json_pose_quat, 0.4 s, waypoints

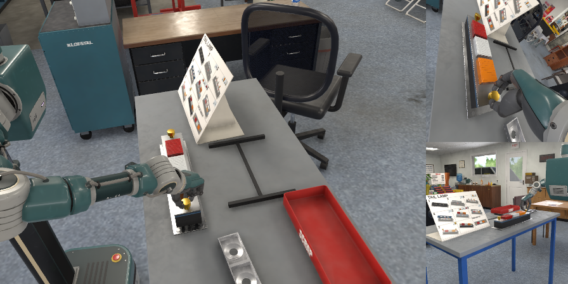R 513 -211 92, 0 -1 -100, 50 87 -1, 19, tips 18 31 123, 24 65 125, 6 65 124, -10 43 56, -22 42 51. Base. Camera 569 -887 828, 4 78 -62, 99 -9 -5
{"arm": {"position": [0.513, -0.211, 0.092], "rotation": [0.003, 0.258, 0.966, -0.006], "gripper": 0.019, "thumb": [0.018, 0.031, 0.123], "index": [0.024, 0.065, 0.125], "middle": [0.006, 0.065, 0.124], "ring": [-0.010, 0.043, 0.056], "little": [-0.022, 0.042, 0.051]}, "base": [0.000, 0.000, 0.000]}

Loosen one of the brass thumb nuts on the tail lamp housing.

{"arm": {"position": [0.513, -0.210, 0.090], "rotation": [-0.002, -0.148, 0.989, -0.001], "gripper": 0.004, "thumb": [0.019, 0.058, 0.111], "index": [0.022, 0.053, 0.121], "middle": [0.006, 0.053, 0.118], "little": [-0.021, 0.041, 0.052]}}
